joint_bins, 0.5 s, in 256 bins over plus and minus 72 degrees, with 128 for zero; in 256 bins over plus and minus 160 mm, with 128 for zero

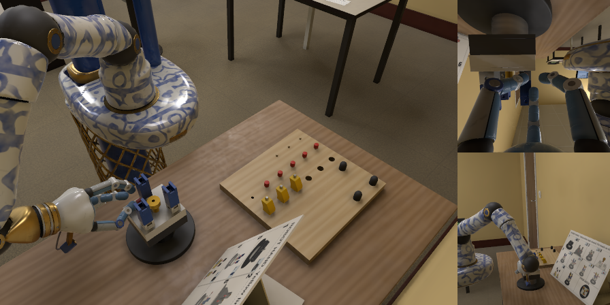R joints 48 55 -6 83 36 102 142, 389 -198 125, -3 90 -43, -86 19 47, 21, tips 0 -18 146, 16 9 146, -15 9 146. Torso joints 570. Base. Camera 873 -322 704, -54 45 -71, 66 75 -2

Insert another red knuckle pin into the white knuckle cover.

127 119 128 125 126 134 128 43 128 126 129 129 129 128 126 129 128 128 128 128 128
